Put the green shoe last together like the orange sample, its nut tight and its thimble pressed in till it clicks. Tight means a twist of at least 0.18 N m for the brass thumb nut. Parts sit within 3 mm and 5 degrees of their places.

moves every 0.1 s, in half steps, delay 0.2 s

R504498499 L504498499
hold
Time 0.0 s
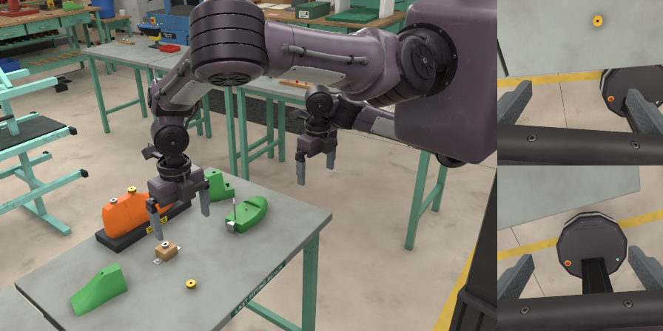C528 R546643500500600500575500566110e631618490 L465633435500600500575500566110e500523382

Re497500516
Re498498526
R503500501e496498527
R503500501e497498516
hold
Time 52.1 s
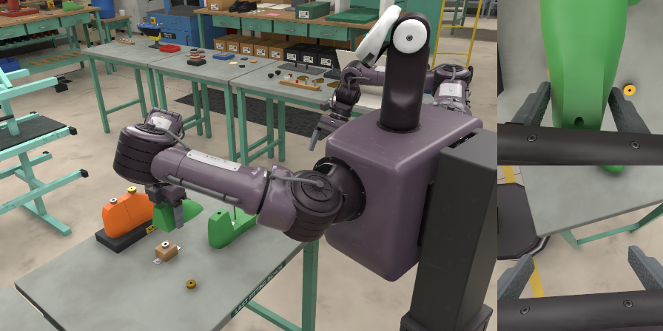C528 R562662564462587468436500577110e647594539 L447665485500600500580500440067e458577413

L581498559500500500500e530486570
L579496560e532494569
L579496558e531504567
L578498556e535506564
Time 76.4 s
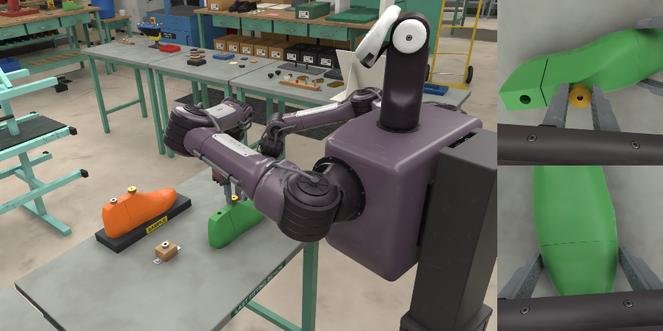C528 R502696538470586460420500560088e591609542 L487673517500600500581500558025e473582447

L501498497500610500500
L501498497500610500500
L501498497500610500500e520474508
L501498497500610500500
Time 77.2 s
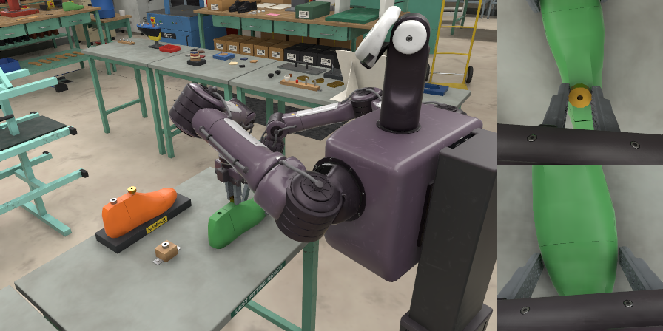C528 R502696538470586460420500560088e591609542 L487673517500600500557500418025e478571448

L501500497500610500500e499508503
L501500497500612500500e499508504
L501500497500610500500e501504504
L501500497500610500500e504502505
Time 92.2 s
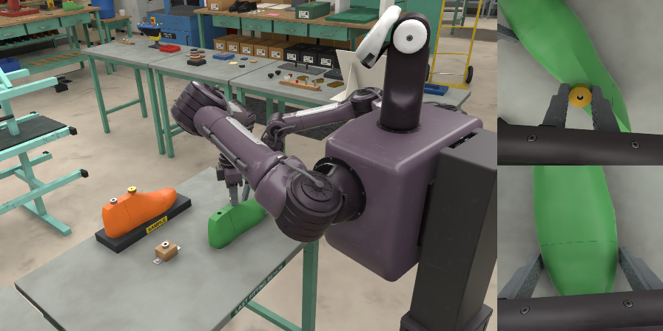C528 R502696538470586460420500560088e591609542 L487673517500600500517500402024e479571448

L503500497500610500500e499508504
L503500497500610500500e499508504
L501500497500612500500e504504505
L501500497500612500500e504504505
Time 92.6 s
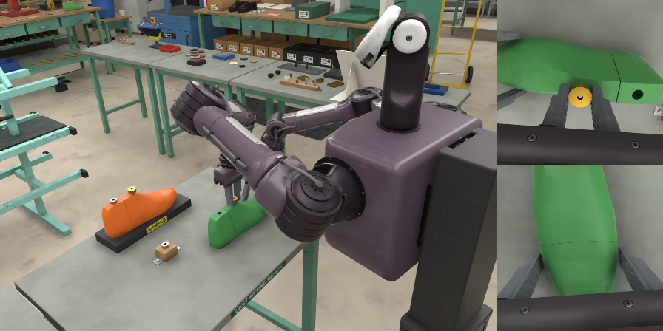C528 R502696538470586460420500560088e591609542 L487673517500600500438500421024e479570448

L501500497500610500500e502506506
L501500497500610500500e504502505
L501500497500610500500e503506508
L501500497500610500500e500508506
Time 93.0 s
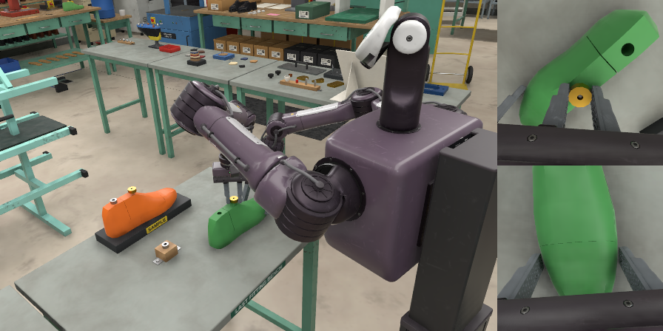C528 R502696538470586460420500560088e591609542 L487673517500600500400500505024e479570448

L501500497500610500500e502506506
L501500497500612500500e504504507
L501500497500612500500e504504507
L501500497500610500500
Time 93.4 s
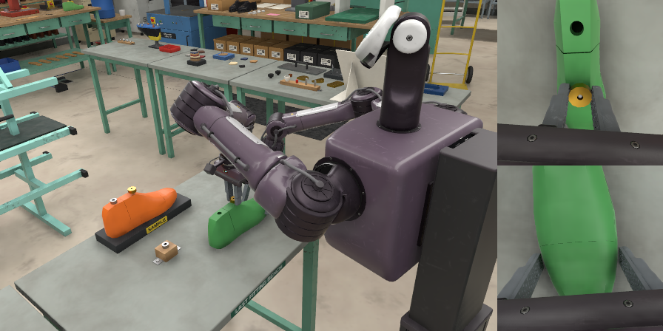C528 R502696538470586460420500560088e591609542 L487673517500600500437500578024e479570448

L501500497500602500500
L501500497500564500500
hold
hold
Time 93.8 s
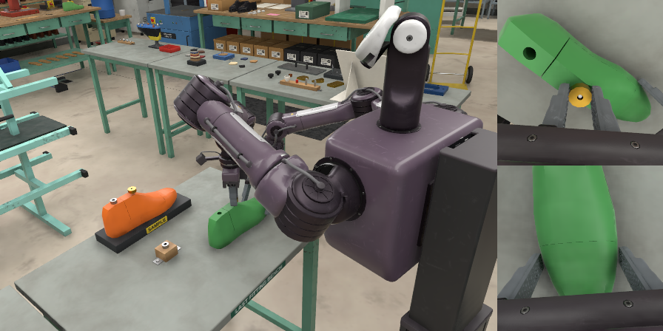C528 R502696538470586460420500560088e591609542 L487673517500600500510500600024e481568449

hold
L499500498500500500514
L499500498500500500509
hold
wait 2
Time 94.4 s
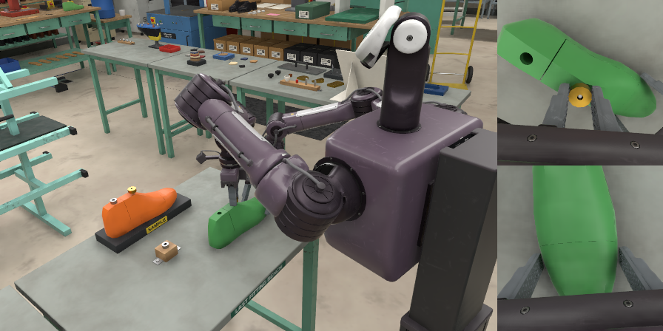C528 R502696538470586460420500560088e591609542 L487673517500600500514500599024e481567449

hold
hold
hold
L501498497500474500500
L501498497500428500500
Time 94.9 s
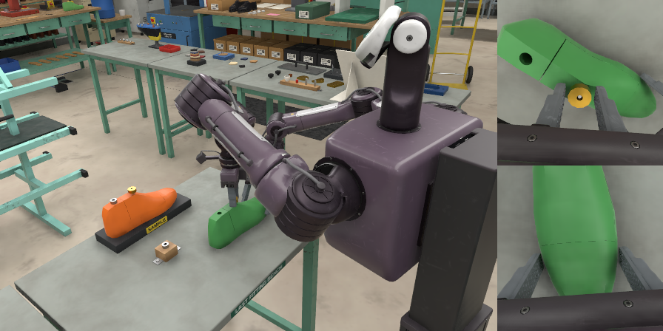C528 R502696538470586459420500560088e591609542 L487674517500600500514500599033e481567449

L501500497500396500500
L499500496501388502500
L499498496500386500500
L501498497500386500500
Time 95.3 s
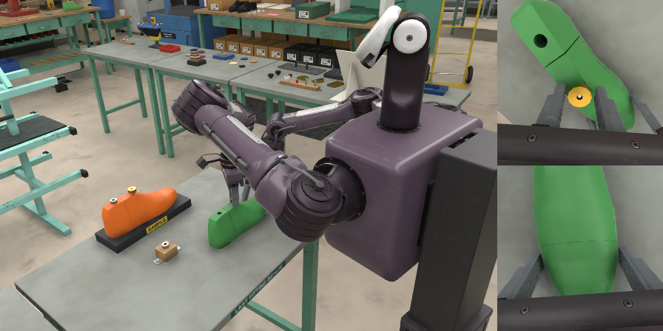C528 R502696538470586459420500560088e591609542 L487674517500600500467500594033e479571448

L501500497500386500500
L501500497500386500500
L501498497500386500500
L501498497500388500500e499512504
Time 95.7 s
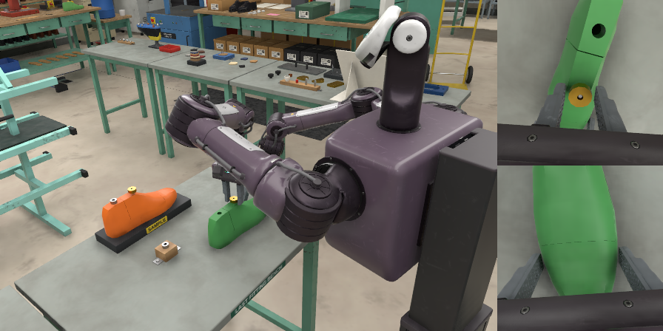C528 R502696538470586460420500560088e591609542 L487674517500600500407500536033e475578447

L501500497500388500500e506496504
L501498497501386502500e504502505
L501498497500386500500e504502505
L499500498500386500500e501506504
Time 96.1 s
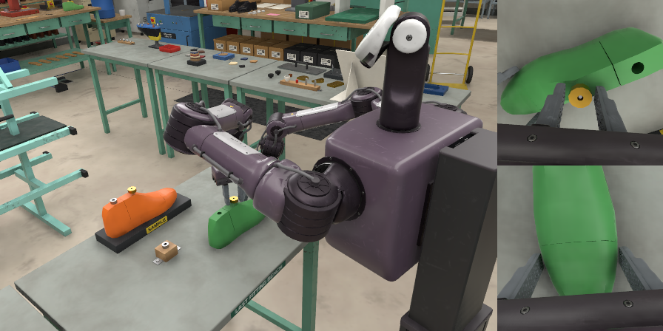C528 R502696538470586460420500560088e591609542 L487673517500600500412500452033e473580447

L499498498500386500500e504504505
L501500496500386500500e504502505
L501498497500386500500e504502505
L501498497500386500500e504502505
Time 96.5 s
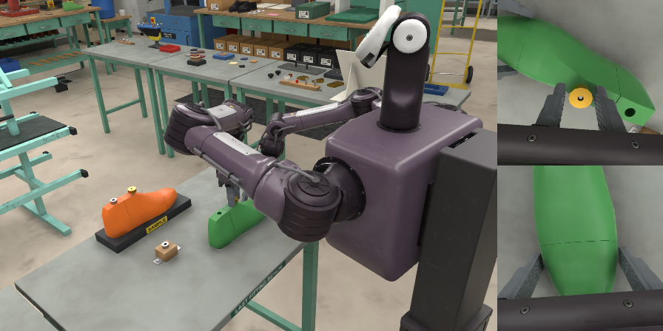C528 R502696538470586460420500560088e591609542 L487673517500600500481500402033e473581447

L501500497500412500500
L501500497500458500500e504502505
hold
hold
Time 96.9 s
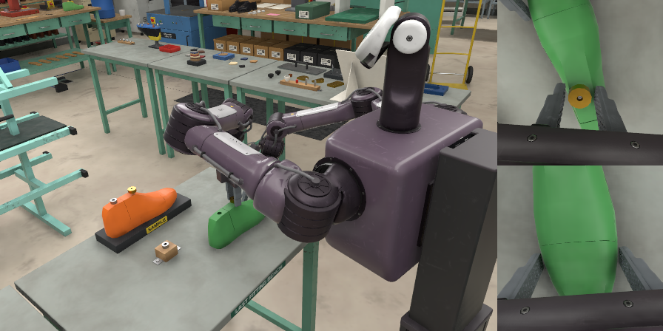C528 R502696538470586459420500560088e591609542 L487673517500600500552500414033e473581447

hold
L499498496500500500467
hold
hold
hold
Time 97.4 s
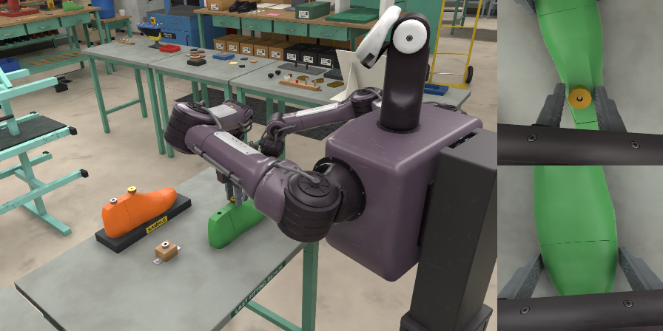C528 R502696538470586459420500560088e591609542 L487674517500600500561500420033e473580447

hold
hold
L501500497500526500500
L501500497500568500500
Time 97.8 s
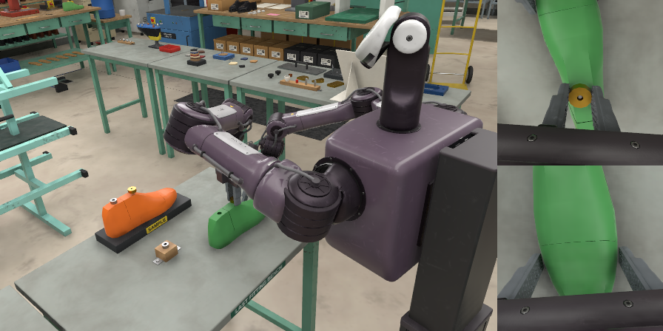C528 R502696538470586459420500560088e591609542 L487673517500600500561500420025e473580447

L502500499500598500500
L502500499500606500500
L504498499500606500500e519472506
L504498499500606500500
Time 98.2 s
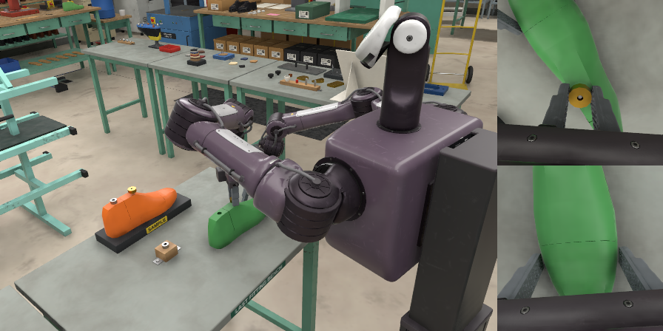C528 R502696538470586460420500560088e591609542 L487673517500600500520500402024e475578448

L504498499500608500500
L504498499500608500500
L504498499500608500500e506498506
L504498499500608500500
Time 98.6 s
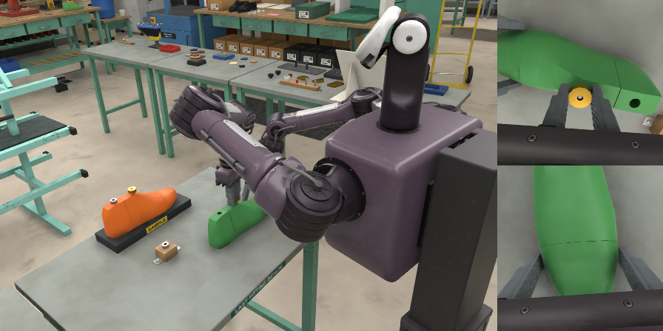C528 R502696538470586460420500560088e591609542 L487673517500600500443500418024e478572448

L504498499500606500500e502504506
L504498499500606500500e499508504
L502498499500608500500e501506504
L504498499500608500500e501506504
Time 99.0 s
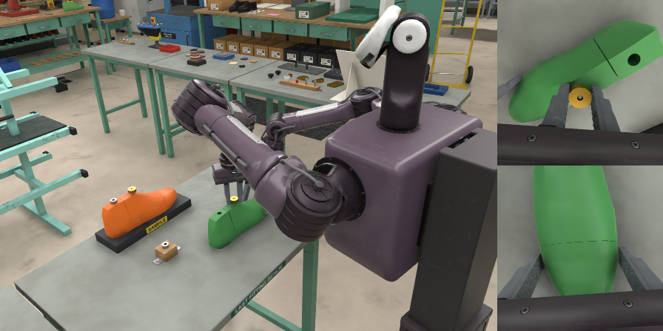C528 R502696538470586460420500560088e591609542 L487673517499600500401499486024e479570448

L504498499500606500500e499508504
L504498499500608500500
L504498499499596498500e504502505
L501498497500572500500
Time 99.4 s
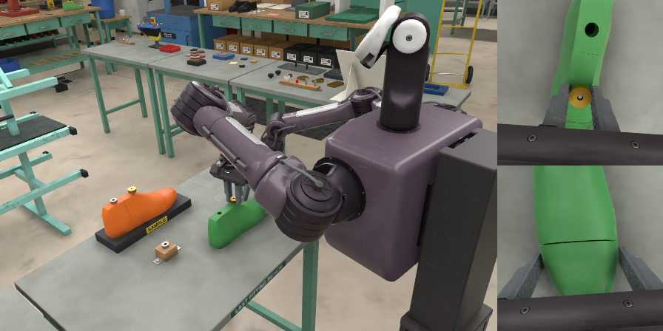C528 R502696538470586459420500560088e591609542 L487674517499600500422500563024e479571448

L501498497500556500500e501506504
L501498497500552500500e499510504
L501498497500552500500
L501498497500554500500
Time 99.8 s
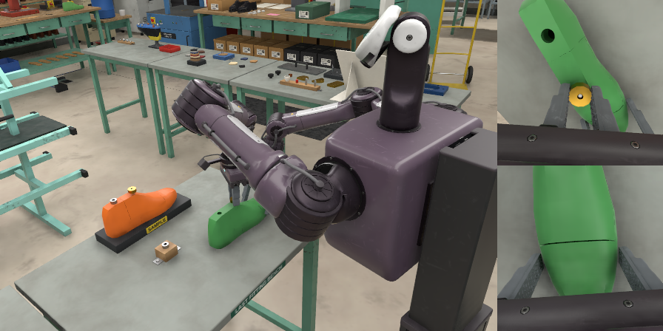C528 R502696538470586459420500560088e591609542 L488674517499600500471500596023e479570449

L501498497500554500500
L501498497500554500500
L499498498500542500500
L499498498500522500500
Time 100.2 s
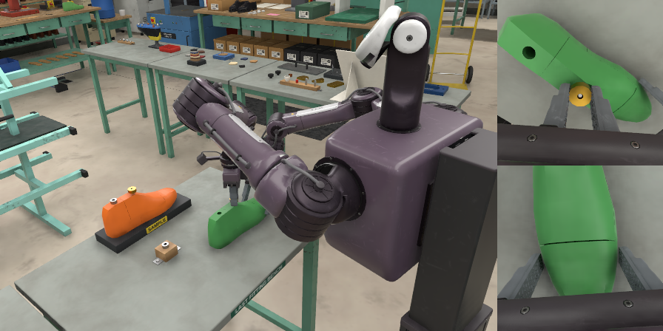C528 R502696538470586460420500560088e591609542 L488674517500600500509500600023e480569449

hold
hold
R501500496500498500523 L501498497500504500521
hold
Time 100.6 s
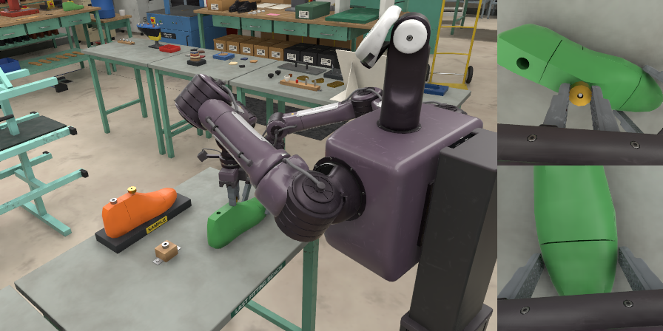C528 R502696538470586460420500560087e591609542 L487674517500600500527500596023e481567449

hold
hold
R501498497
hold
R502494499 L501496497
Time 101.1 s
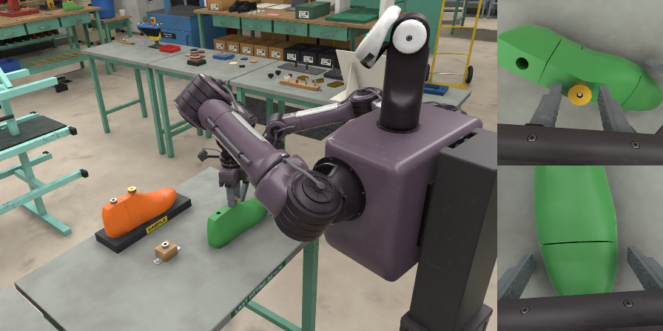C528 R502696538470586459420500560110e591609542 L488673517500600500528500596044e482567449

R505482502 L501480497
R510464509 L499462496
R517440519 L490450491500494500500
R524418526 L476448481500488500500
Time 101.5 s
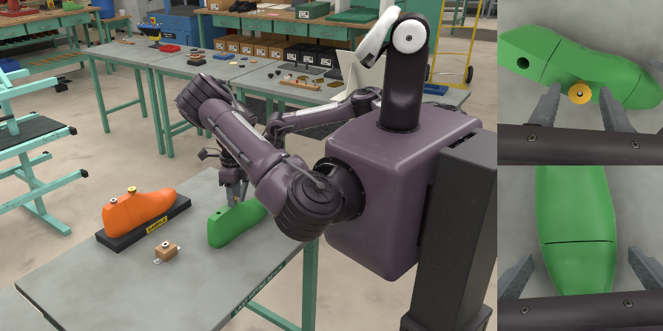C528 R502695538470586459420500560110e591608542 L488673517500600500529500596044e482566449

R527410529 L446466466500474500500
R524414528 L419488454502458499500
R515432520 L405504444501444497500
R510456511 L399512439499436498500e448532452
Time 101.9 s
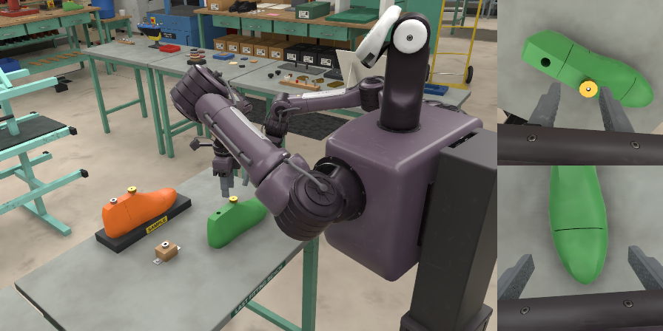C528 R507678544470586460420500560110e597600544 L481662513499600500518500598044e479561442

R505478502 L399536439500432500500e443556456
L400560441500434500500e445574462
Re493492498 L402574441498440501500e450584466
L407578443499448503500e464576474
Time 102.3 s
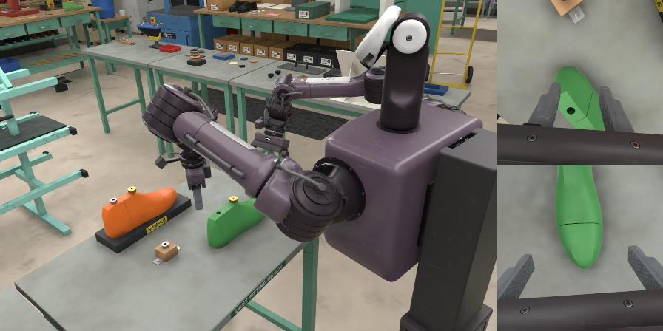C528 R510668548470586459420500560110e599595545 L460666501500600501472499596044e467568430

L432562456501464502500
L459538472501478502500
R506498498 L481516487
L497502497500498500500
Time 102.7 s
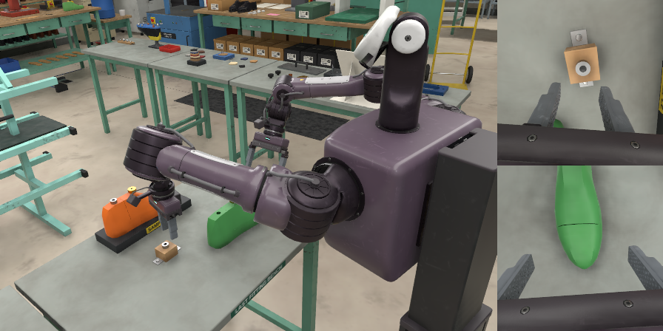C528 R509668548470586459420500560110e599594545 L440682490500600500438500578044e459582423

hold
hold
hold
hold
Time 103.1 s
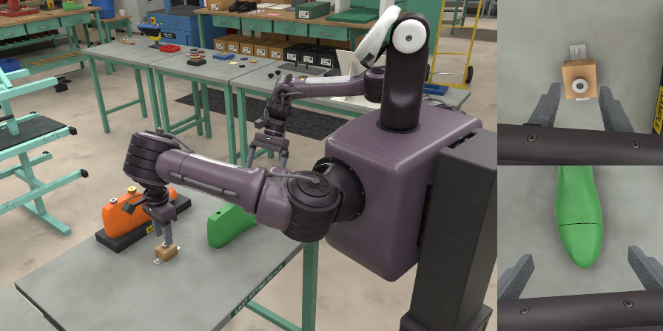C528 R510668548470586459420500560110e599594545 L437684488500600500434500575044e458584422

L504498501
hold
hold
hold
L501508497
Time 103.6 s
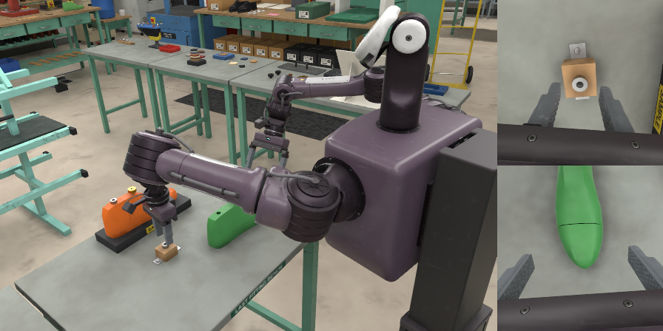C528 R510668548470586459420500560110e599594545 L437684488500600500434500575044e458584422

L501518497e499522509
L503522497e498526505
L501522497e498526507
L501516497
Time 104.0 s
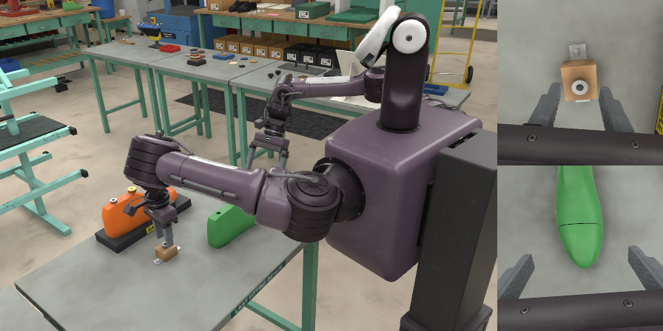C528 R510668548470586459420500560110e599594545 L437687488500600500434500575044e458586423

L501512497
hold
hold
L503498497
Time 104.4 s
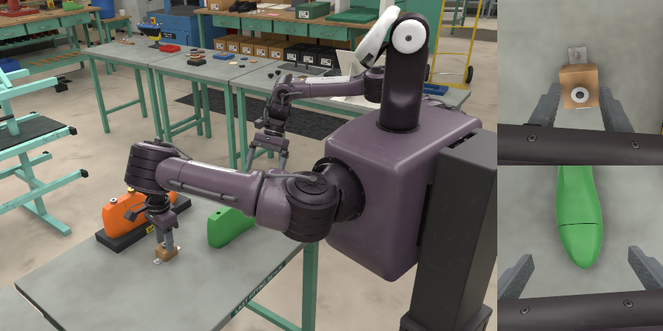C528 R509668548470586459420500560110e599594545 L437691488500600500434500575044e458589423

hold
L502498499500500500460
L502498499500500500460
L501500497500500500460
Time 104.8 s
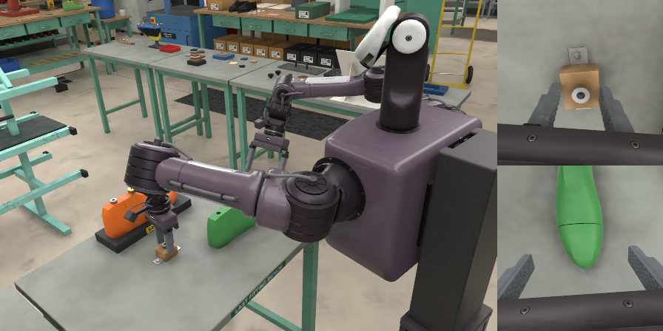C528 R510668548470586459420500560110e599594545 L437691488500600500434500575044e457589423

L501500497500500500460
hold
L504498499
hold
